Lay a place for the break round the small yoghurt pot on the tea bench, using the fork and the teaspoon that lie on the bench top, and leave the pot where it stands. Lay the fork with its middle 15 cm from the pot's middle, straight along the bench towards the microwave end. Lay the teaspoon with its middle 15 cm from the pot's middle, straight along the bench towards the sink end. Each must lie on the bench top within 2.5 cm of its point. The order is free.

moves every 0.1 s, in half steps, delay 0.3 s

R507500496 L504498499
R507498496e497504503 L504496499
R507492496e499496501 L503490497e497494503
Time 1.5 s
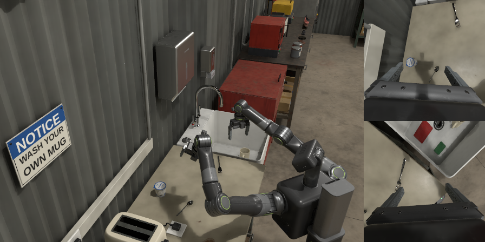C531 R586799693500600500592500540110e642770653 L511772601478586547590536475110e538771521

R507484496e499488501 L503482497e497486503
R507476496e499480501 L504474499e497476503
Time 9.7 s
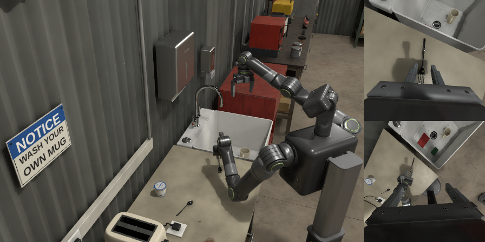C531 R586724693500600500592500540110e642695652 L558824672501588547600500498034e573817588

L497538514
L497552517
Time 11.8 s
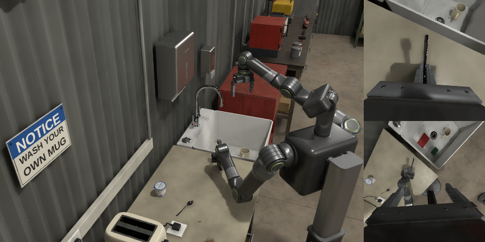C531 R586724693500600500592500540110e642695652 L557843679501588547600500499006e578819588

L450432448500492500500
L441442438500486500500
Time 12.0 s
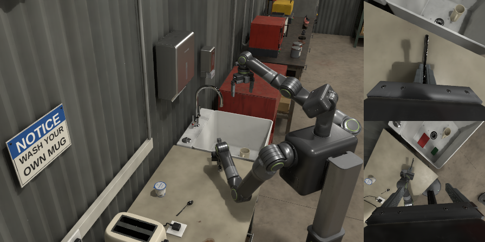C531 R586724693500600500592500540110e642695652 L556838678501588547600500499006e576819588

L433452434500478500500
L431458434500472500500
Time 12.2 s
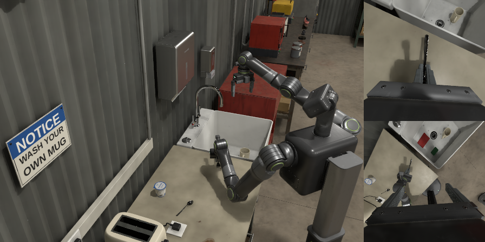C531 R586724693500600500592500540110e642695652 L552830674500588547600500499006e570817586

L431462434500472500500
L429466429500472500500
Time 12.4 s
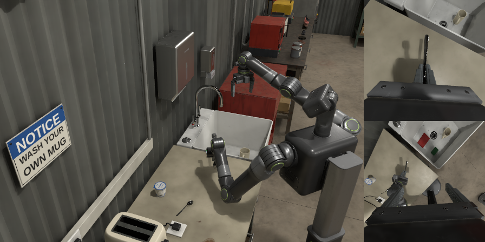C531 R585724693500600500592500540110e642695652 L546824667498588547600500505006e560814581

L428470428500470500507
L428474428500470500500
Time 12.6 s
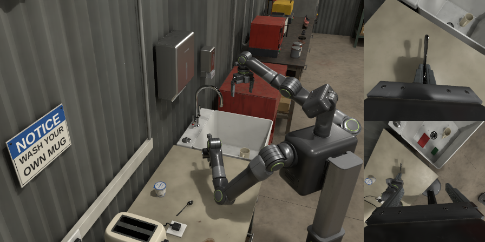C531 R585724693500600500592500540110e642695652 L536818658492588546598500518006e547807569

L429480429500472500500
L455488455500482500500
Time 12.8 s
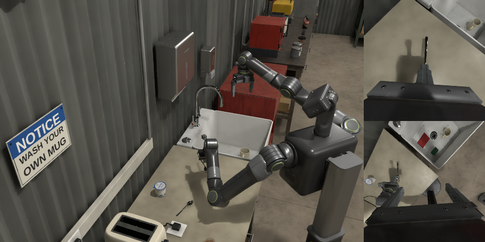C531 R585724693500600500592500540110e642695653 L530815652488588546597500526000e542803564

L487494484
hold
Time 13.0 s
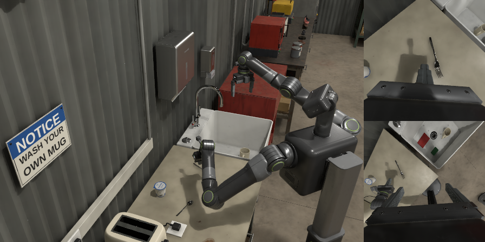C531 R585724693500600500592500540110e642695653 L521813644483588544593500537000e535795554

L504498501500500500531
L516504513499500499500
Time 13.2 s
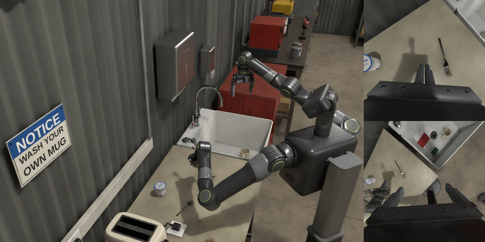C531 R585724693500600500592500540110e642695653 L515811639480588543590499544003e531788547

L534510528496500499500
L552518547493498499500
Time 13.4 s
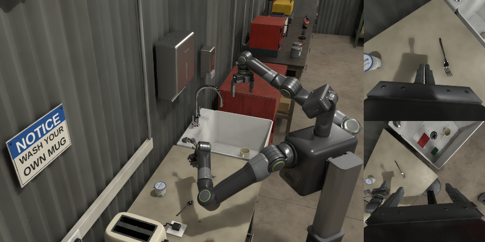C531 R586724693500600500592500540110e642695653 L515811639480588542590499544003e531788547

L562524559492498497500
L561528561492498497500
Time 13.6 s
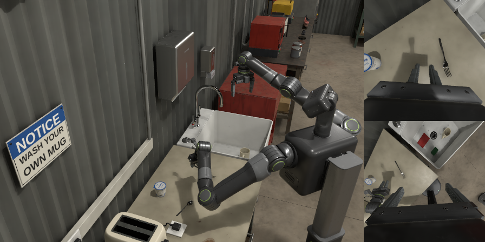C531 R586724693500600500592500540110e642695653 L516812640480589542590499544032e532790549

L554530554492498497500
R508500492 L538532541493498499500
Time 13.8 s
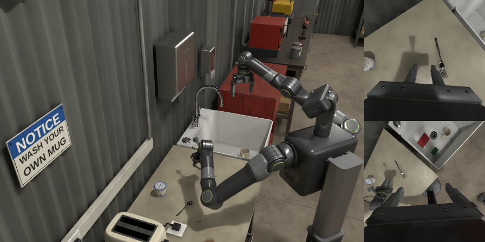C531 R585724693500600500592500540110e642695653 L523815647481590539589499545034e541802564

L520534528
L507524513499500499500
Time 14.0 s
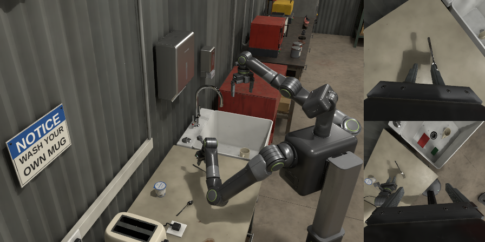C531 R586724693500600500592500540110e642695653 L528817652482591537589499545034e546805570

L503508503
hold
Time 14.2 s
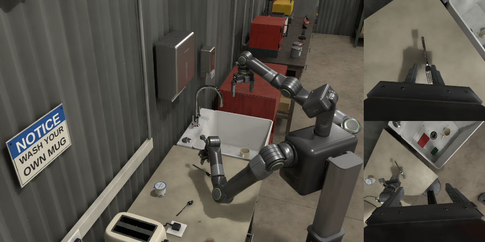C531 R586724694500600500592500540110e642695653 L532821657482592534589500546034e553810578

hold
hold
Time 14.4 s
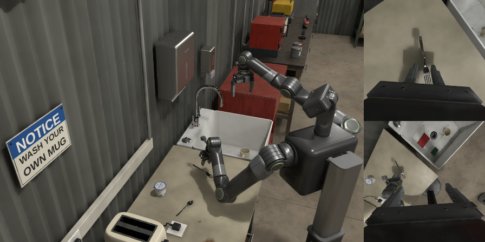C531 R585724693500600500592500540110e642695653 L533824659483593533589500546034e555811579

hold
L499518504
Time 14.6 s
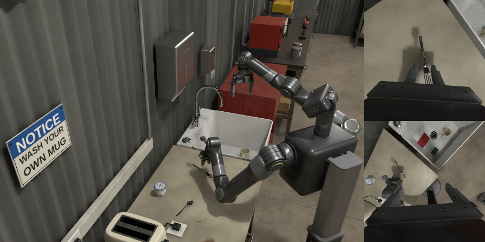C531 R585724693501600500592500540110e642695653 L533825659483593533589500546034e555811579

L496540510
L494554514
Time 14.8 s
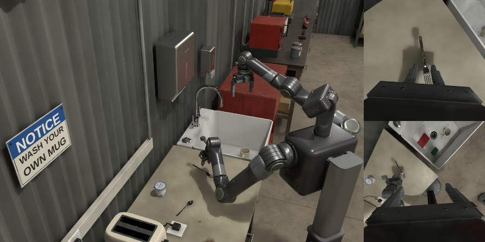C531 R585724693500600500592500540110e642695653 L533825659483593533589500546034e556811579

L494556514
L497550511500502503500
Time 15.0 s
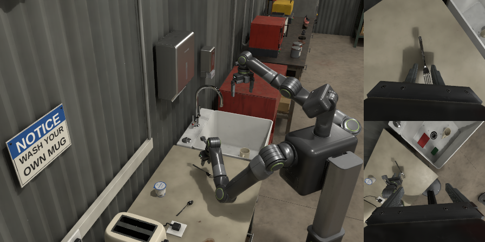C531 R585724693500600500592500540110e642695653 L533826660483593533589500546034e556811579

L497540508500502503473
L497528506
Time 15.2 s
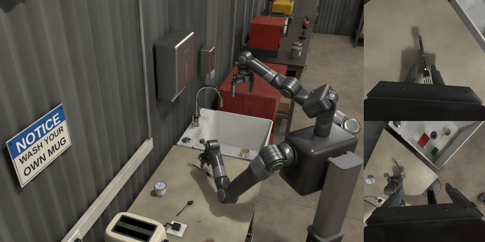C531 R585724693500600500592500540110e642695653 L532834662483593533589500546034e560814580

L500518503
L501508501
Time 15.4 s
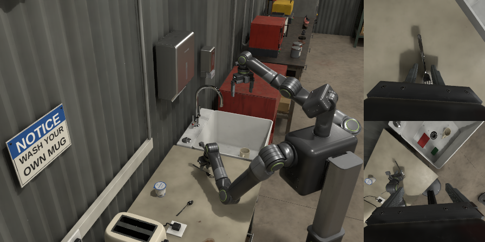C531 R585724693500600500592500540110e642695653 L531838663483593533589500546034e561814580

hold
hold
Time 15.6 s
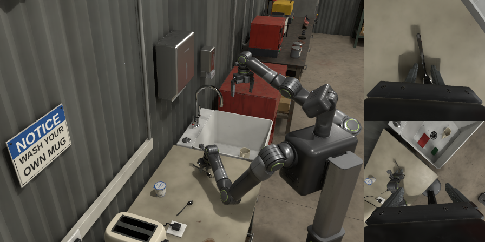C531 R585724693500600500592500540110e642695653 L530842664483593533589501545028e562815580

hold
L501500499500498500497
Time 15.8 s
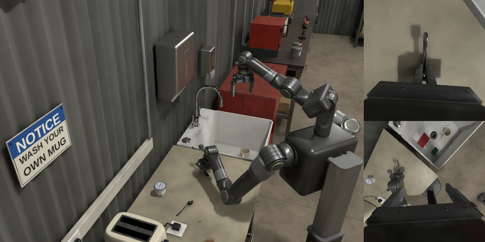C531 R585724693500600500592500540110e642695653 L530843664483593533589501545007e563815580

hold
L503500500500500500500
hold
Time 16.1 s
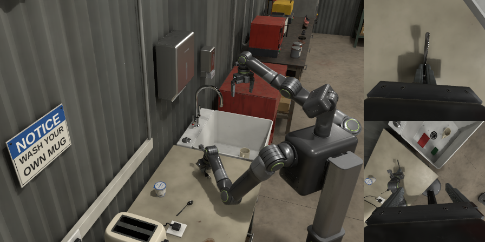C531 R585724693500600500592500540110e642695653 L530843664483593533589501545007e563815580

hold
hold
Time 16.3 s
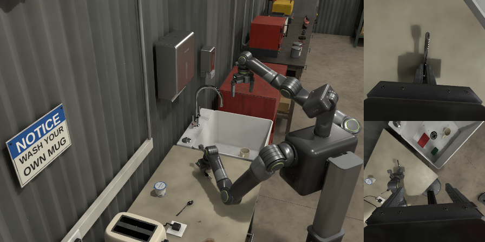C531 R586724693500600500592500540110e642695653 L530843664482593533589501546007e563815580

hold
L501476496
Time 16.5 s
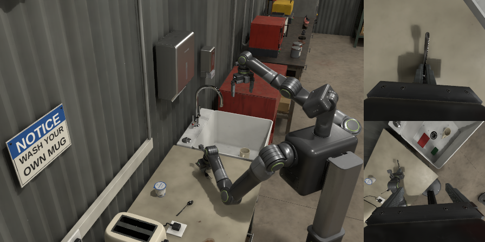C531 R585724693500600500592500540110e642695653 L530843664483593533589501545007e563815580

L499450490
L483430475500498500500
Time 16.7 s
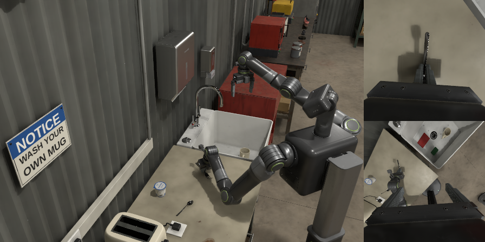C531 R586724693500600500592500540110e642695653 L530843664483593533589501545006e563815580

L466428455500496500500
L449440438500490500500
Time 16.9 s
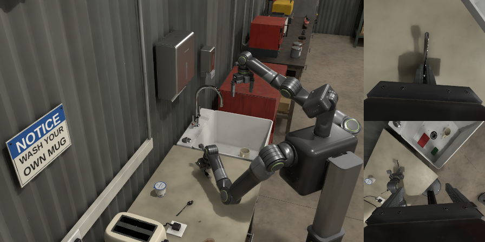C531 R585724693500600500592500540110e642695653 L530840664483593533589500545006e562815580

L438456427500482500500
L433468422501480501500
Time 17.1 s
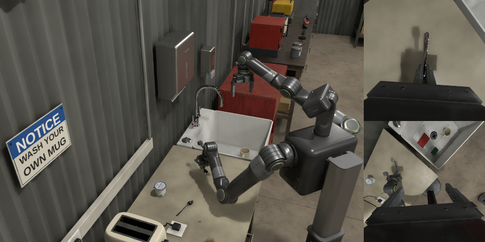C531 R585724693500600500592500540110e642695653 L527832660482593533589501546006e557812579

L432474421501478501500
L431478422501478501500
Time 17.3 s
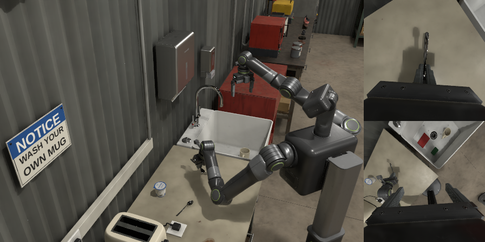C531 R585724693500600500592500540110e642695653 L519826651480593532585501552006e545805568

L429480421501478501500
L431486419501478501500
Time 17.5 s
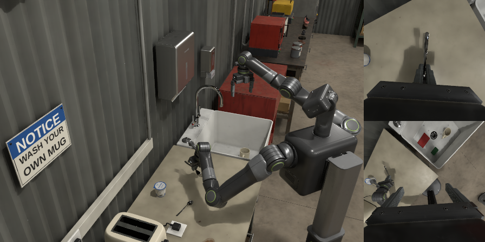C531 R585724693500600500592500540110e642695653 L513824644478592531582501557006e541802563

L431488419501476501500
L431492419501476501500
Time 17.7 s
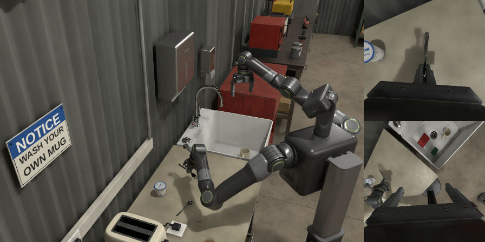C531 R585724693500600500592500540110e642695653 L505822636475592529577501564006e535795554

L429496418501478501500
L429500418500478503500
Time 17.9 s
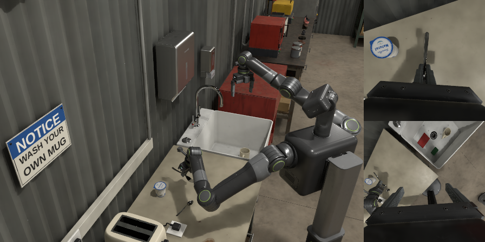C531 R585724693500600500592500540110e642695653 L497820627472592528571500571006e530786544

L431502419500478503500
L432506418501478501500
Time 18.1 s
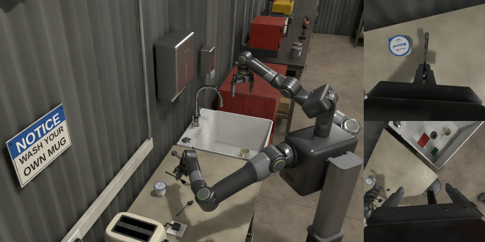C531 R585724693500600500592500540110e642695653 L489820618469592525564500577006e528777536

L432510418501478501500
L432514418500478503500
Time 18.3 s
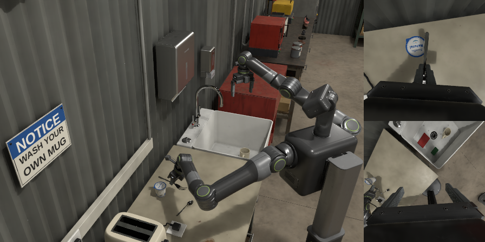C531 R585724693500600500592500540110e642695653 L481820609466591523557501582006e526768529

L432518421500478503500
L439520428501484501500
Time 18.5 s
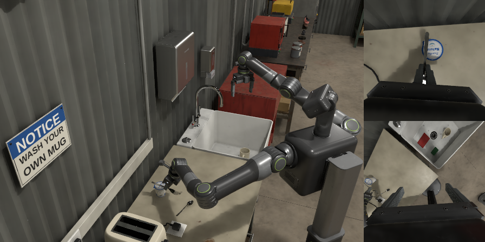C531 R585724693500600500592500540110e642695653 L473822600464591520550500587006e526761525

L449524435501490501500
L463526452
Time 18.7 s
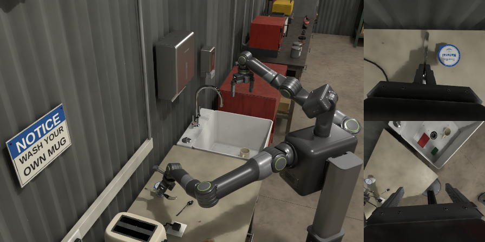C531 R585724693500600500592500540110e642695653 L464824590462591517541500591006e526756522

L479528470499498501500
L493516487
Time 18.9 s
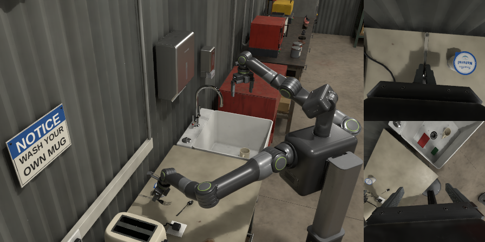C531 R585724693500600500592500540110e642695653 L459826584461591516538500593006e526756521

hold
L504496499
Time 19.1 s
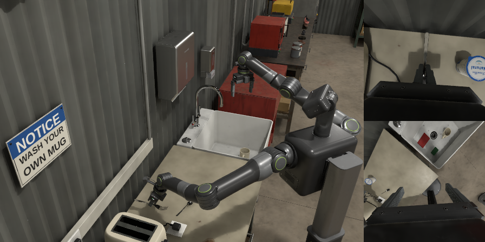C531 R585724693500600500592500540110e642695653 L455830579461591515536500593006e527758521

hold
hold
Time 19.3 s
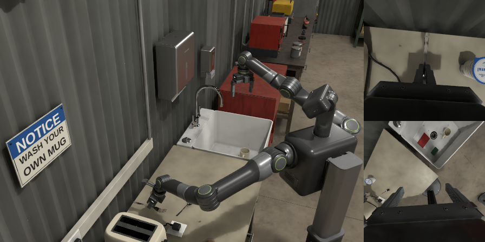C531 R585724693500600500592500540110e642695653 L454832579461591515536500593006e527761521

hold
hold
